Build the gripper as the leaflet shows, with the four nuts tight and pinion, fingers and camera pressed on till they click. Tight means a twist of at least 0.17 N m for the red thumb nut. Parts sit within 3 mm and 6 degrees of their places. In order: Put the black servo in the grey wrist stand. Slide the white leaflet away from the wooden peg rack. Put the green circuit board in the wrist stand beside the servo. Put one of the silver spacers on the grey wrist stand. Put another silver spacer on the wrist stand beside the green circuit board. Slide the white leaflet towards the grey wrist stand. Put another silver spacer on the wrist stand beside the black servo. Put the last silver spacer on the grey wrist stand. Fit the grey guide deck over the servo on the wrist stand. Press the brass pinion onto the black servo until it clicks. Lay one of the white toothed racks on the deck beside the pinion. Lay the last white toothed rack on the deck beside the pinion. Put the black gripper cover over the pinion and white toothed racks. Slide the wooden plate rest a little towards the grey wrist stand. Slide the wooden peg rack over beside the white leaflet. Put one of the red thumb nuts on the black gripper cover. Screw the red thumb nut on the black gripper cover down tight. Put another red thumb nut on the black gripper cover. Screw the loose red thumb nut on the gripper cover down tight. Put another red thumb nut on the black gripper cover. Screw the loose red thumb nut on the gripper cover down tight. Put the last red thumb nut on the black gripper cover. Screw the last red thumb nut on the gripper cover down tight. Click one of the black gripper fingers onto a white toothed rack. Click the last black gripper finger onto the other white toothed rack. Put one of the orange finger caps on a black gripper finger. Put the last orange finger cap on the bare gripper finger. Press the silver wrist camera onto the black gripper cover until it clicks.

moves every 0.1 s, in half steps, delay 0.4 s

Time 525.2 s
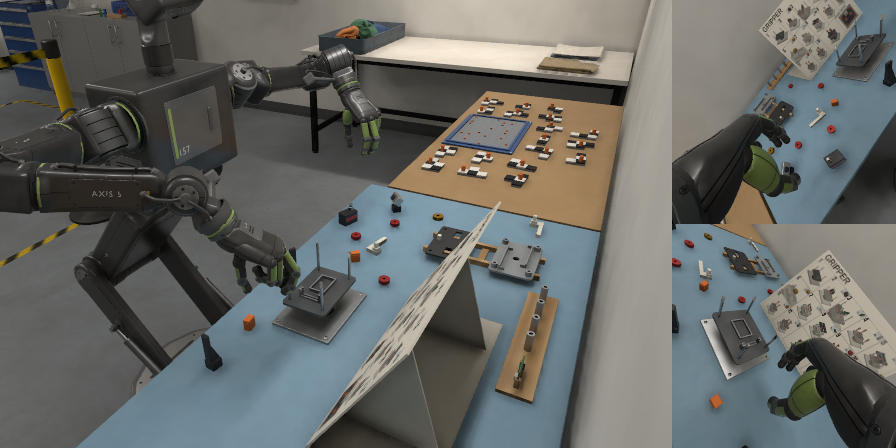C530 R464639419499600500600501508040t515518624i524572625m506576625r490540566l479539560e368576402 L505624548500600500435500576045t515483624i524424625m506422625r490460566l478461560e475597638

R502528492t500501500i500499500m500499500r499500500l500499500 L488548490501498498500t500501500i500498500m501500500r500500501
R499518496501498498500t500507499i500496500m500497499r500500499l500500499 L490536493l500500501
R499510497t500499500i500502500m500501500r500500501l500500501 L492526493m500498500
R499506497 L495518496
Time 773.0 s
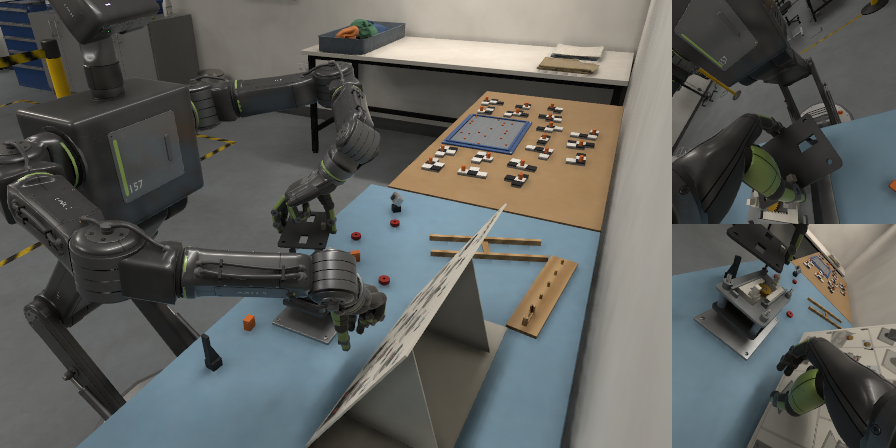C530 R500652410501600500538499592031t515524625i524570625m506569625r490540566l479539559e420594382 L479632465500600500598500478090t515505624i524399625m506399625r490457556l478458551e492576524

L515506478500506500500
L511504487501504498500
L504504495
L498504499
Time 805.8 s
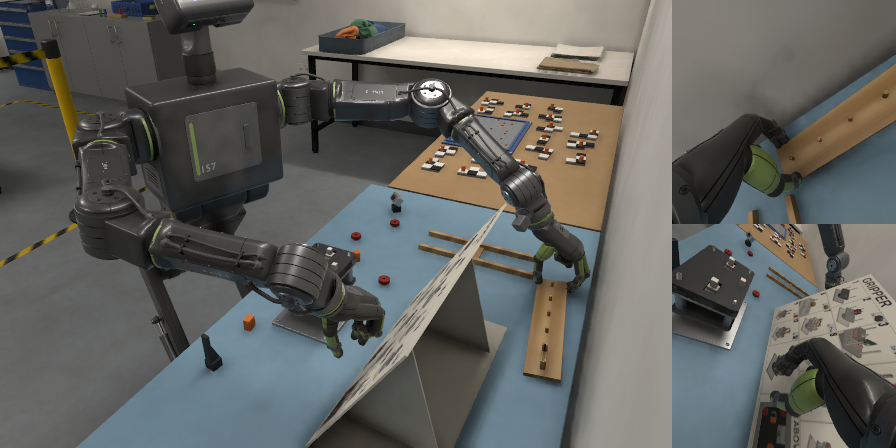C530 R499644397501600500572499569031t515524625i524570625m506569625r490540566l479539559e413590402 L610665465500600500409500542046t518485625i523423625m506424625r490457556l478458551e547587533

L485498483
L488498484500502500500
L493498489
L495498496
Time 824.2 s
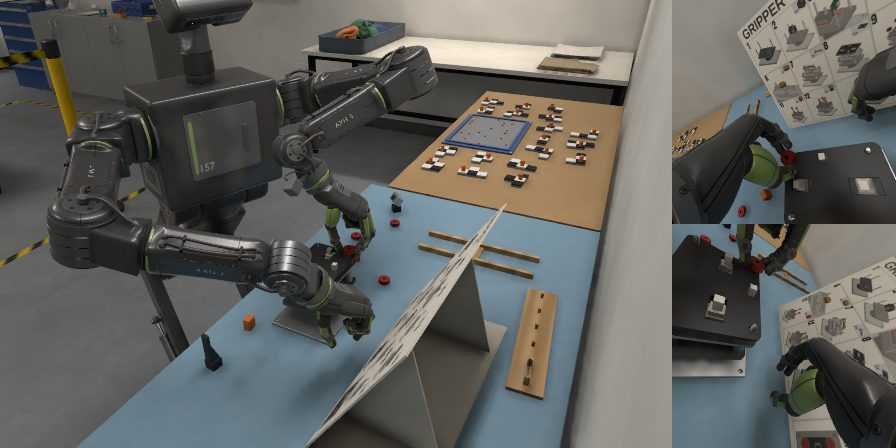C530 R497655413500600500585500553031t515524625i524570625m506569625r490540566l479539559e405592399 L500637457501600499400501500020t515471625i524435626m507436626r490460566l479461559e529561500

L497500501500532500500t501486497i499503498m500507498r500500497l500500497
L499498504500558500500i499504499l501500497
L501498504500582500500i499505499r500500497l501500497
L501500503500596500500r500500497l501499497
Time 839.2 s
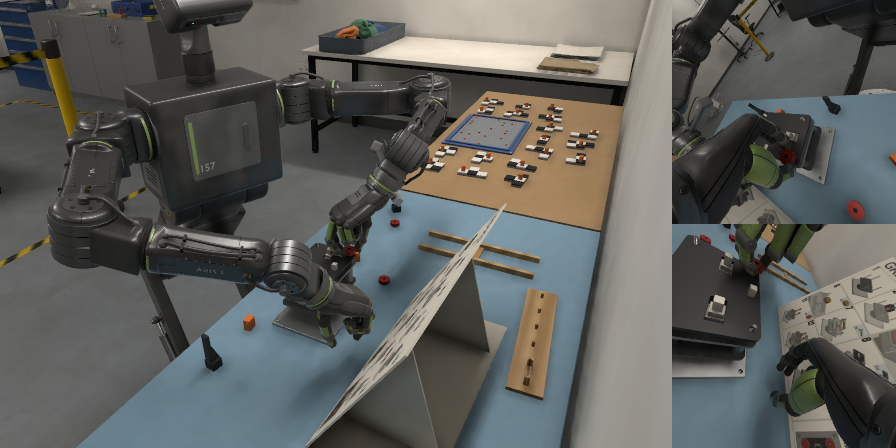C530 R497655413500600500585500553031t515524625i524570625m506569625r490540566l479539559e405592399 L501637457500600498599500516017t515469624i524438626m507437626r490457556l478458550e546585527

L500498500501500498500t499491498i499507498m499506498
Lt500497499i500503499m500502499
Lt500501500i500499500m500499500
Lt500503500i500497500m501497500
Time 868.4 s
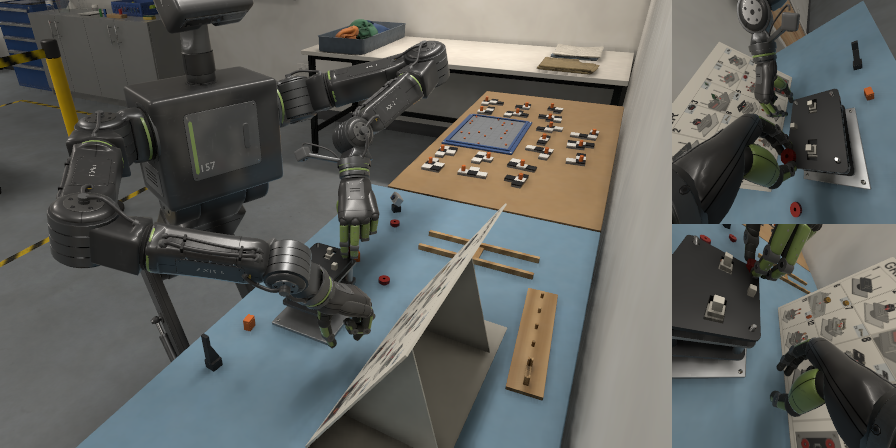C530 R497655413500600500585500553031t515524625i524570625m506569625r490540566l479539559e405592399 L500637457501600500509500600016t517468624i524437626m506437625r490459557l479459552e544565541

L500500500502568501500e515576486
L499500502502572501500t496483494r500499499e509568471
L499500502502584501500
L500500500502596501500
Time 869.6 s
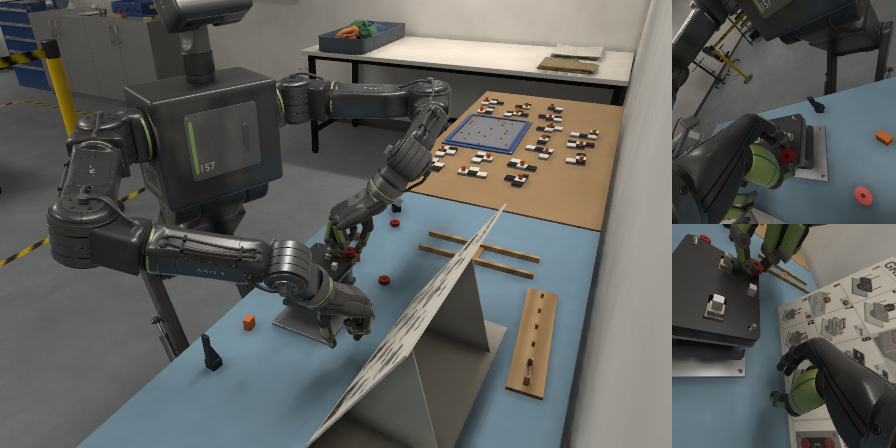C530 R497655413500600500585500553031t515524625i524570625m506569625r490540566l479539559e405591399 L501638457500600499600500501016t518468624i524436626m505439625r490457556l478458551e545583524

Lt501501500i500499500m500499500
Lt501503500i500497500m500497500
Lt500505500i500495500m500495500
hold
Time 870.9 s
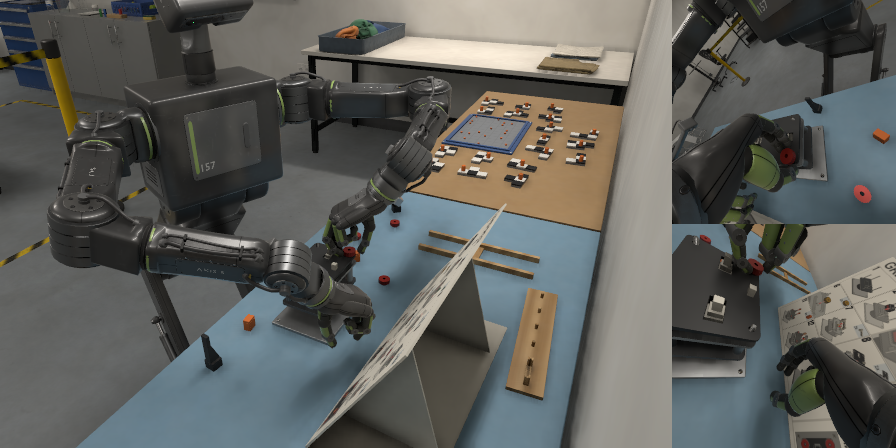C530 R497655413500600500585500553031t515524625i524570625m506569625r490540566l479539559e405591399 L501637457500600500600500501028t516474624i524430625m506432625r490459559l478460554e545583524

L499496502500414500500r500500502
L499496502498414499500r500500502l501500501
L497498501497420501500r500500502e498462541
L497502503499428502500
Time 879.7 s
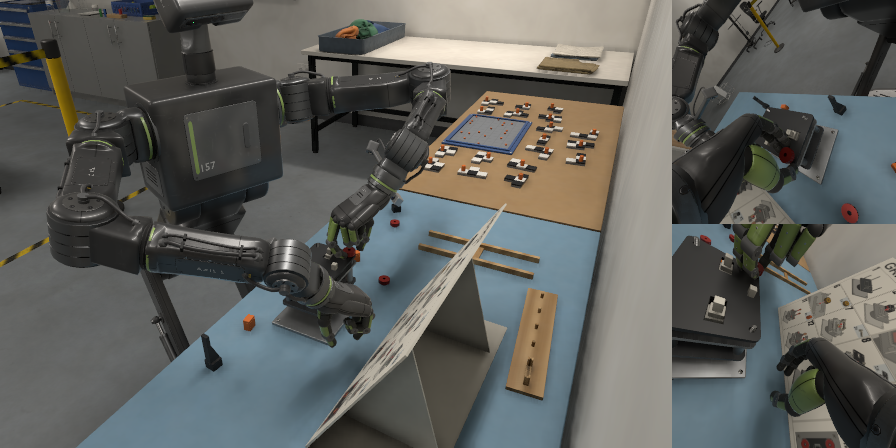C530 R497655413500600500585500553031t515524625i524570625m506569625r490540566l479539559e405591399 L501638458500600499592500540029t517474624i523430625m505430625r490458559l478460554e546578534

L493492502498458499500l500500502
L495492503500436500500e497470535
L496494501500426500500e494456532
L496496501500432500500e490452518
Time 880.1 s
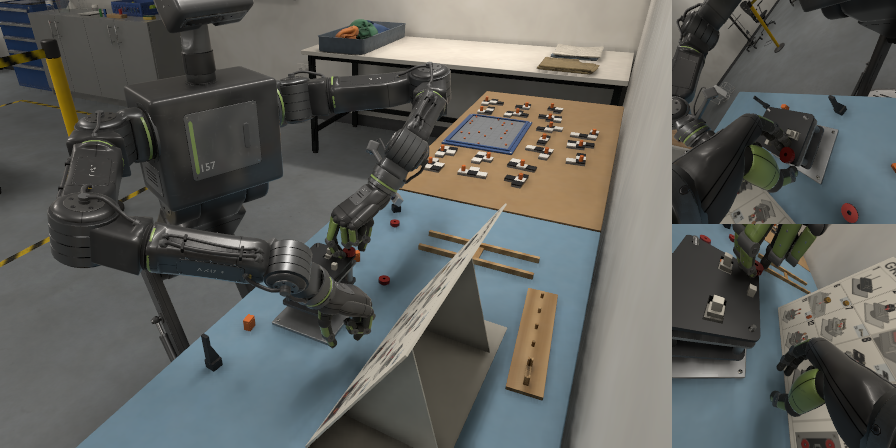C530 R497655413500600500585500553031t515524625i524570625m506569625r490540566l479539559e405592399 L501637457500600499590500544029t516475624i523431625m507430625r490459564l479461558e546577536

L496500501500440500500
L496504501500444500500e495478503
L496504501500448500500
L498504499500462500500t499495500i500505500m500505500
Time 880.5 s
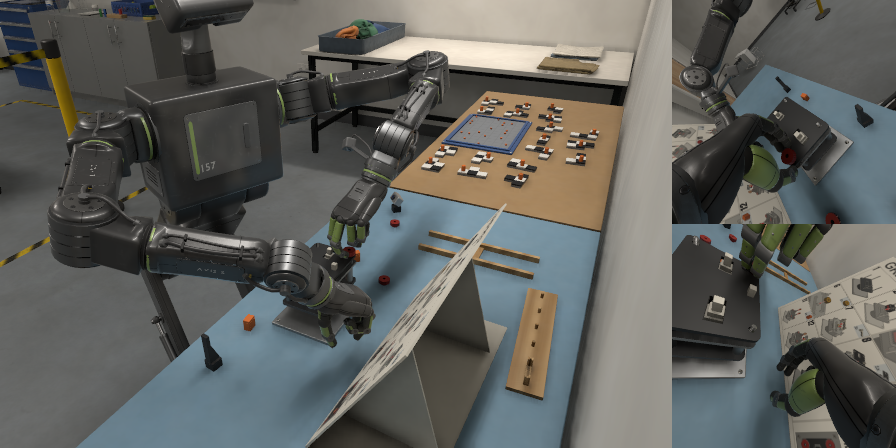C530 R497655413500600500585500553031t515524625i524570625m506569625r490540566l479539559e405591399 L501636457501600499560500580029t516475624i523431625m506431625r490459566l479461559e545569542

L498500499498482499500
L497500501t500495500i500505500m500505500
L499498502500498500500t500496500i500505500m500501500
Lt500496500i500501500
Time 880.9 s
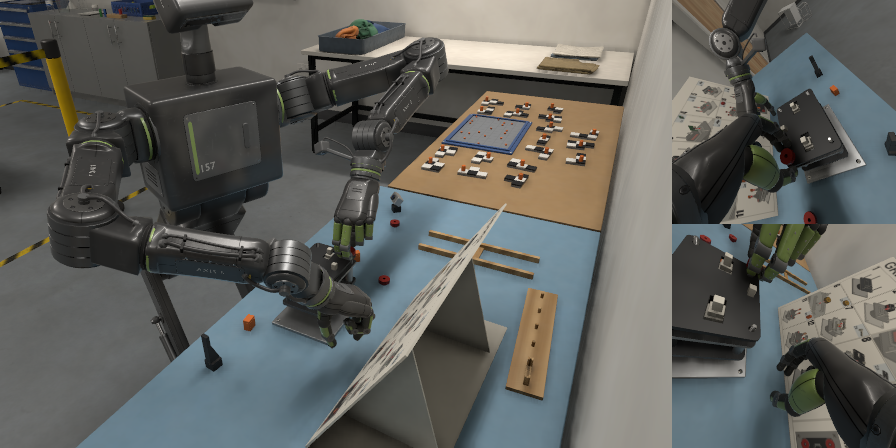C530 R497655413500600500585500553031t515524625i524570625m506569625r490540566l479539559e405592399 L500637457500600500525500597029t516475624i523431625m506431625r490459566l479461559e544566542

Lt501492498i499505499m500505498
Lt502484495i499509497m499510496r500500497l501500498
Lt502482493i498511496m499512495
Lt502481493i498512496m499513495l501499497
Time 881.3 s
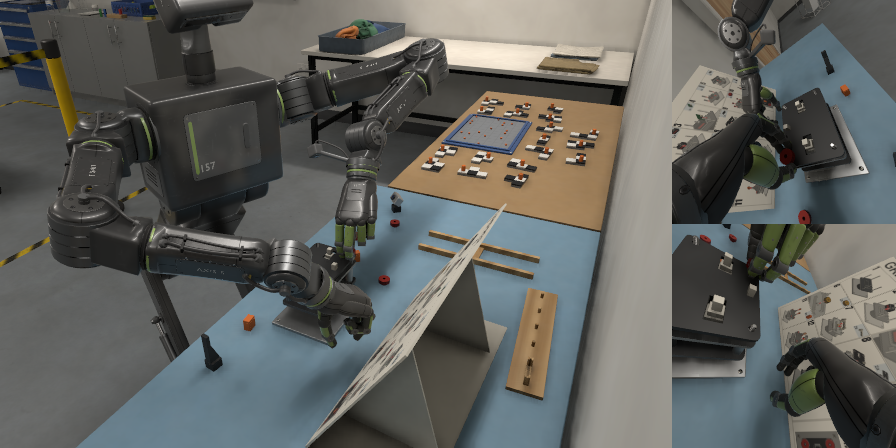C530 R497655413500600500585500553031t515524625i524570625m506569625r490540566l479539559e405592399 L500638457500600499520501598020t515470625i524435626m506434626r490459566l479461559e545566542

Lm500512496r500500497l501500497
L499498502500506500500t501479492i498512496m500513495
L499500502501520498500t501476491i498513496m500514495r500500497l500500498
L501500503501536498500t502474489i498515495m499515493r500500497l500500498
L501498504500548500500m499515494l500500498
L501498504500556500500t501474490r500499497l500499498e510536503
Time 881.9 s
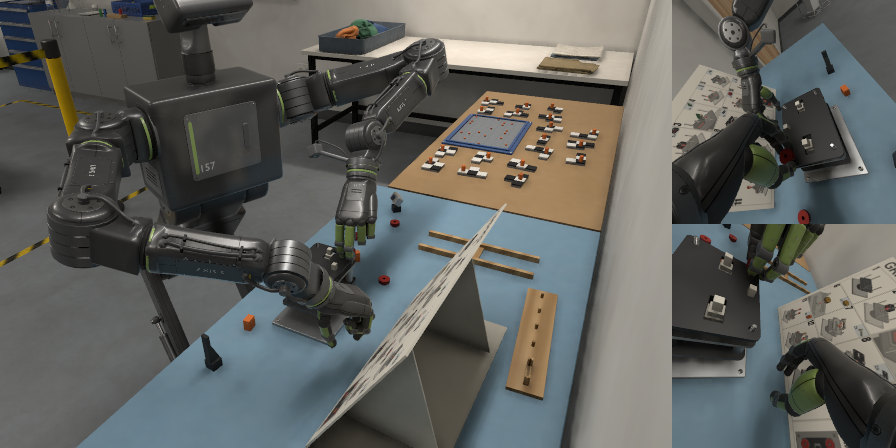C530 R497655413500600500585500553031t515524625i524570625m506569625r490540566l479539559e405592399 L500638457500600499520501598017t516468624i523437625m506436625r490459562l480461556e545566542

L501498504500560500500t499476490
L501498504502562501500
L499498504502564501500t495477490i497518493r499499499l500499499
L499498504500560500500
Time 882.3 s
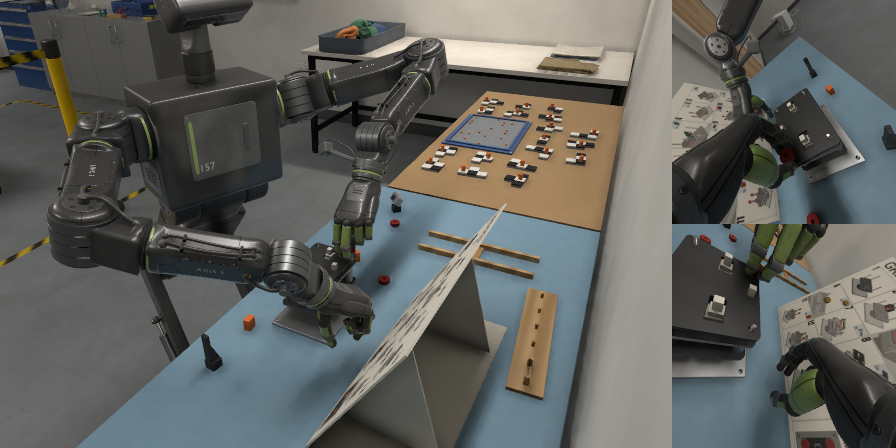C530 R497655413500600500585500553031t515524625i524570625m506569625r490540566l479539559e405592399 L501638457501600499547501588015t518467623i524436626m505437625r490459559l479461553e545569543

L499498504500550500500t491478491r499499499l500499499
L498498506502536501500
L498498506502518501500t488479491i497519493m502510495r500499499l500499499
Lt487479491m502511495
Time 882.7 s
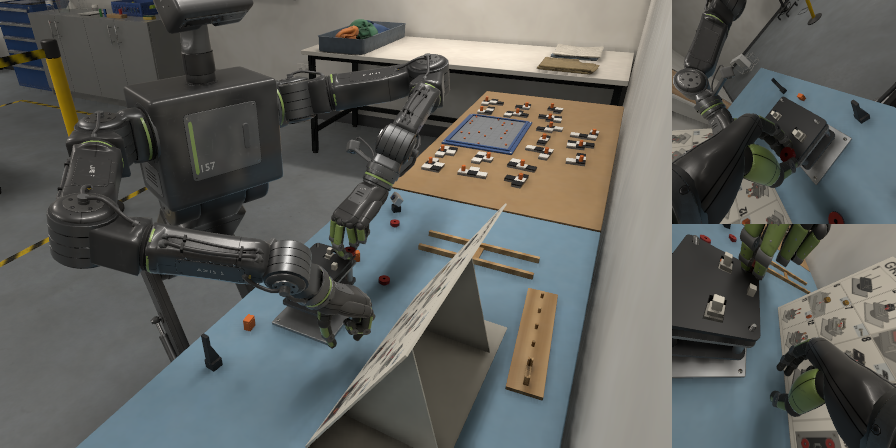C530 R497655413500600500585500553031t515524625i524570625m506569625r490540566l479539559e405591399 L501638457501600499581500558013t523465623i524435626m504439625r490458557l479459552e547576538

hold
L498498508t485479491
Lt494488496i499512497m501507497
Lt498498499i500502499m500501499
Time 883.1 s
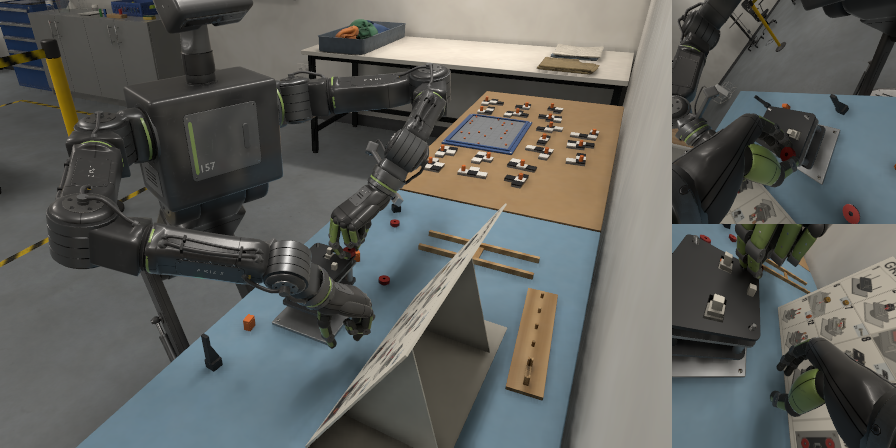C530 R497655413500600500585500553031t515524625i524570625m506569625r490540566l479539559e405591399 L501638457500600499591501541012t524465623i524435626m504440625r490457556l478458551e546578535

Lt500501500i500498500m500498500
Lt500504500i499496500m500496500
Lt498507501i499496500m500494500r500501501l500501501
Lt494508501m501494500r500501502
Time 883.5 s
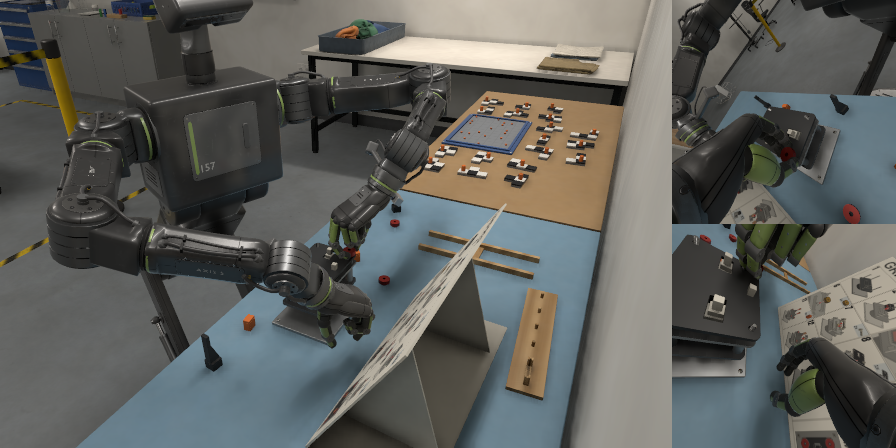C530 R497655413500600500585500553031t515524625i524570625m506569625r490540566l479539559e405591399 L501638457500600499591501541013t523465623i524434626m504439625r490457556l478458551e546578535

L497498503t493506501i500500499m502496500r500502506l501502505
Li500502500m503497500r500501504l501501504
Lt496502500r500503504l501501506
L498496499i500501500m501501500r500502503e499492497
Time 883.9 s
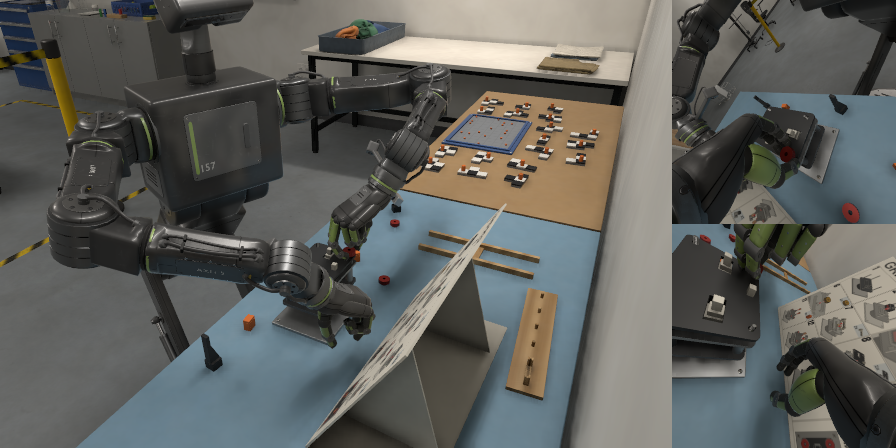C530 R497655413500600500585500553031t515524625i524570625m506569625r490540566l479539559e405591399 L501638458500600499591500540023t523470624i524430626m504433625r490458556l478459551e546578535

L497494501500494500500r500501503l500501504
L494492500500476500500r500500502l500500502
L493492502500454500500r500500502l500500501
L495492503498436499500r500499502
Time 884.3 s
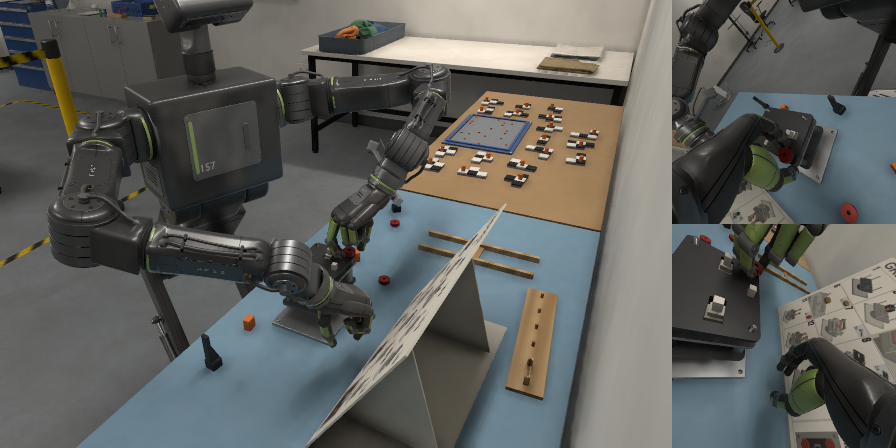C530 R497655413500600500585500553031t515524625i524570625m506569625r490540566l479539559e405592399 L501638458500600499592500540029t516475624i523431626m507429625r490460562l479460557e546577535

L496494501498428499500e493456529
L496498501500432500500e489444515
L496500501500438500500
L496502501500444500500e494480500
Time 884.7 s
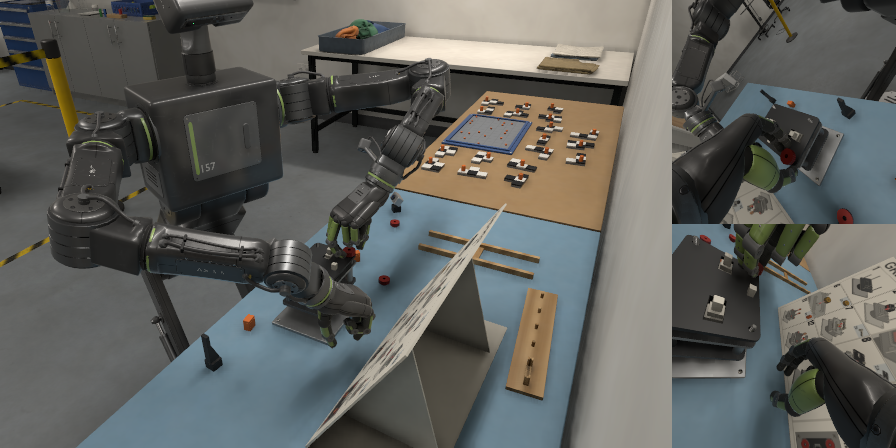C530 R497655413500600500585500553031t515524625i524570625m506569625r490540566l479539559e405592399 L501637458500600499579500561029t515475624i523431625m507431625r490461565l478461559e546574540

L496504501500450500500
L498504499500464500500t500496500i500505500m500505500
L498500499500482500500
Lt500496500i500505500m500505500
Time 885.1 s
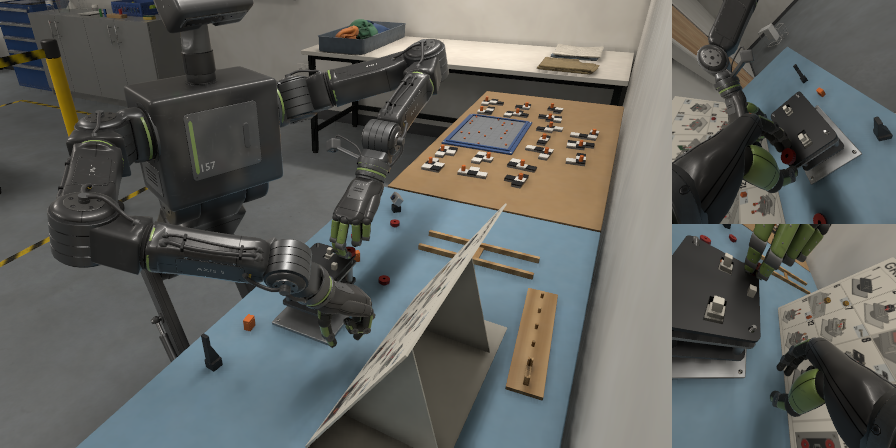C530 R497655413500600500585500553031t515524625i524570625m506569625r490540566l479539559e405592399 L500637458501600499540501592029t515475624i523431625m507431625r490460566l478461559e544565543

Lt500496500i500505500m500500499
Lt500496500i500500499m500499499
Li500499500
Lt500497499i499504499m500504499
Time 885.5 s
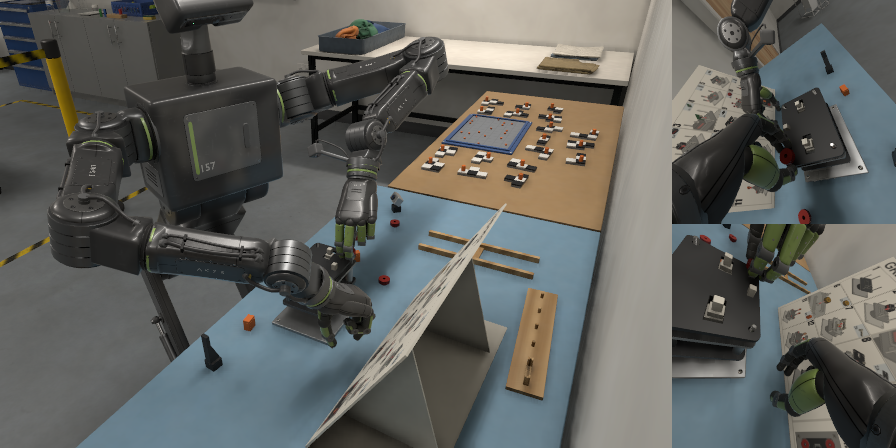C530 R497655413500600500585500553031t515524625i524570625m506569625r490540566l479539559e405592399 L500638457500600499520501598022t515472624i524435625m507434626r490460566l478461559e544565542

Lt501488496i499510498m499509498r500500498l501500498
Lt502481493i498515496m499513496r500500497
Lt501484494i499512496m499510496l501500497
Lt501485495i498510497m500508497r500500497
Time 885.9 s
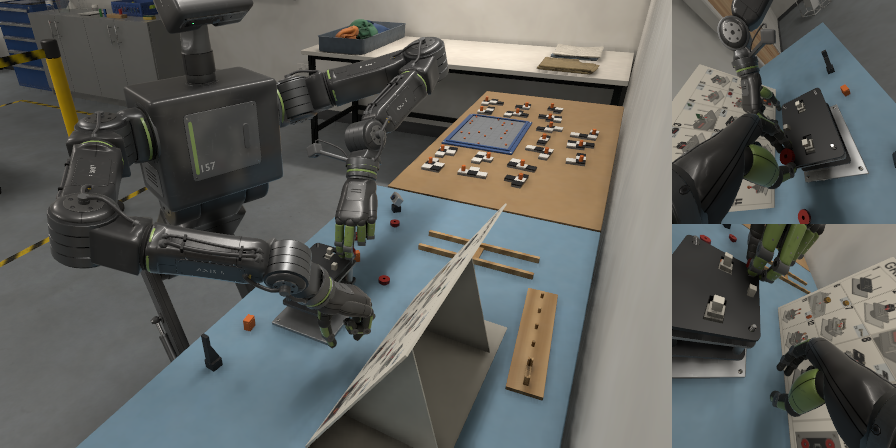C530 R497655413500600500585500553031t515524625i524570625m506569625r490540566l479539559e405592399 L500638457500600500520500598020t515469624i524434625m507433625r490460566l478461559e544565542

L499500502r500500497l501500498
L499500502500508500500t501484495i498510497l500500498
L499500504500522500500t501481493i498511496m500509496r500500497l500500498
L501500504500536500500t501479492i498513496m500510496l500500498
L501498504500550500500t501478492m500511496r500499497l500499498e506522506
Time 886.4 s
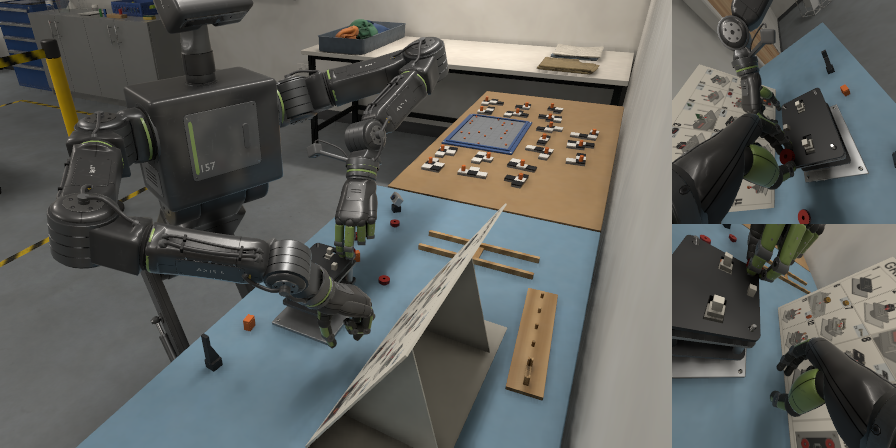C530 R497655413500600500585500553031t515524625i524570625m506569625r490540566l479539559e405592399 L500638457500600499520500598016t516468624i524437625m506436625r490460562l479461556e544565542

L503498505500558500500t500479492l500499498
L503498505500560500500i498513495m500512495l500499498
L503498503500562500500t496481493i498515495r500499498
L501498503500564500500
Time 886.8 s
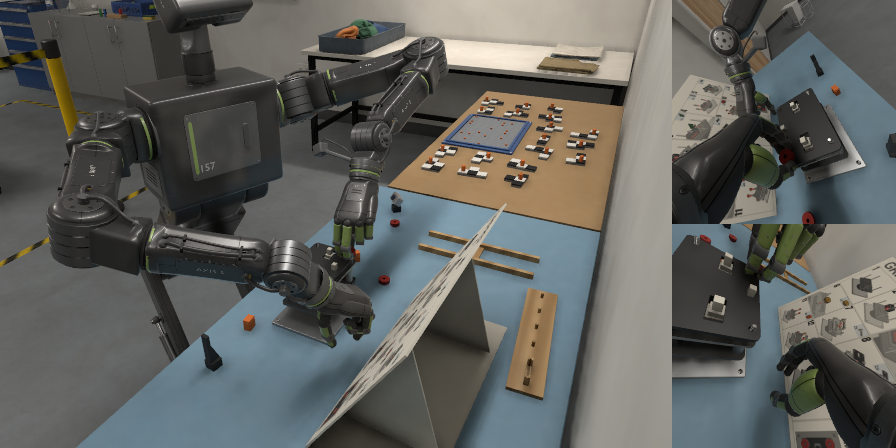C530 R497655413500600500585500553031t515524625i524570625m506569625r490540566l479539559e405592399 L500638457500600499539500592015t517467623i524437625m506435625r490460559l479460554e545567543

L501498503500560500500t492483493r499499499l500499499
L504498501500548500500
L504498499500532500500t492483493i497510496m500514494r499498499
hold
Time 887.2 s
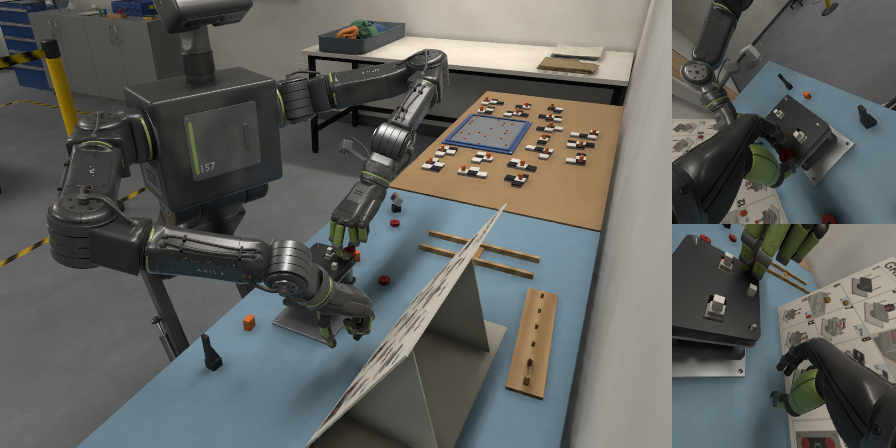C530 R497655413500600500585500553031t515524625i524570625m506569625r490540566l479539559e405592399 L501638458500600499575500566013t522465623i525437625m505435625r490459557l478459552e546575539

L505498497498504499500t491484494i498508497m500515494
hold
L506496495
Re502488501
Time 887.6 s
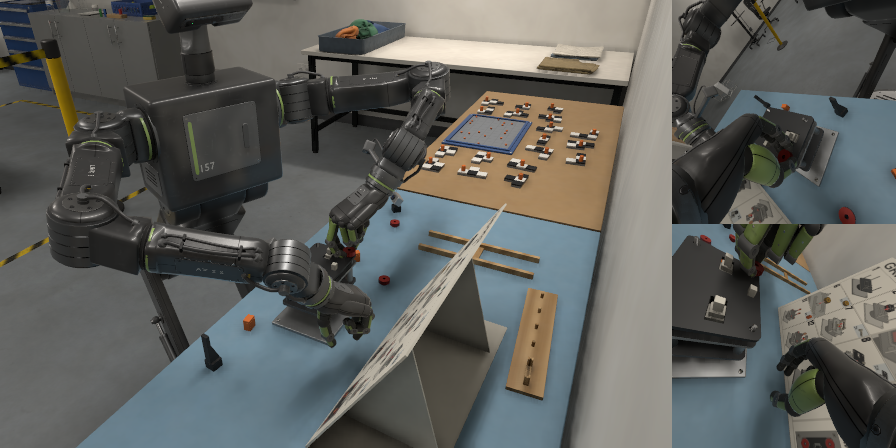C530 R497655413500600500585500553031t515524625i524570625m506569625r490540566l479539559e405592399 L500638458500600500591500540010t521464623i524442624m506434625r490458556l478458551e546578535

Re508470500 Lt491485493i498505498
Re510460503 Le499494497
Re513462504
Re513458506
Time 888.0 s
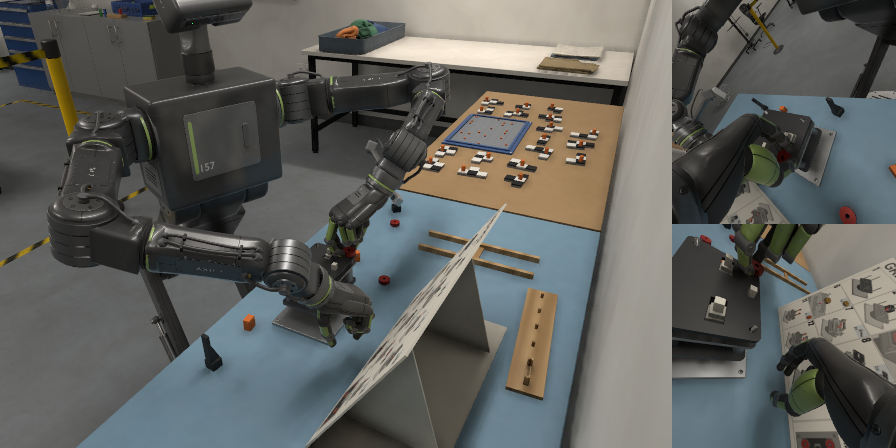C530 R497655413500600500585500553031t515524625i524570625m506569625r490540566l479539559e405591400 L500638459499600500592501539010t519464623i524443624m506434625r489457556l478458551e546578535

Re512460508 Lt491485494
Re512468508
hold
Lt490485493i500505498m499516493
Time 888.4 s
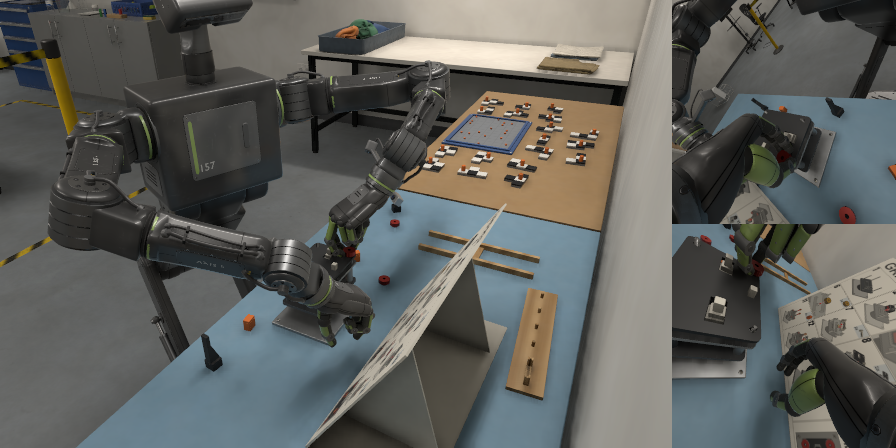C530 R497655413500600500585500553031t515524625i524570625m506569625r490540566l479539559e408582400 L500638459499600500592501539010t519464622i523442624m506434625r489457556l478458551e546577534

R498500499
hold
hold
Lt494492497i499502499m500509496
